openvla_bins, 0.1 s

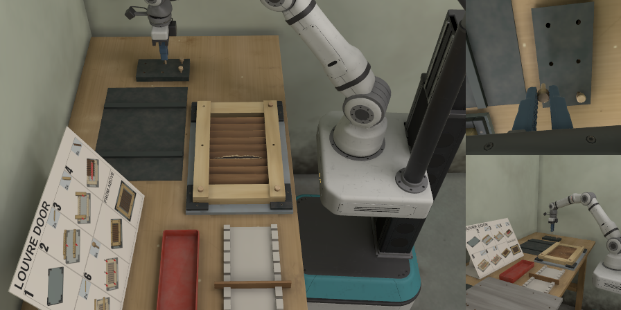R -212 -313 1707, 1 66 75, 0 -75 66, 13. Base. Camera 1175, 0 -66 -75

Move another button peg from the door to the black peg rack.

125 128 132 128 128 128 1 128 128 128
